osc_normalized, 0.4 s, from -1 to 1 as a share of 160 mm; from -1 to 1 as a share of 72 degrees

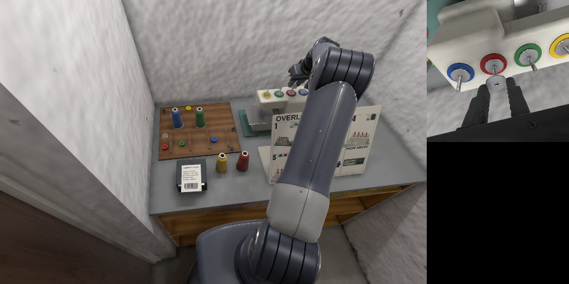R 695 -295 237, 41 1 -91, -2 100 0, 26. Base. Head -7 54. Camera 14 143 818, 58 -7 -81, -13 -99 0

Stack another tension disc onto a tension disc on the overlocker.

[0.004, -0.010, -0.011, 0.000, 0.001, -0.004, 0.99, 0.000, 0.000, 0.000, 0.000, 0.000]
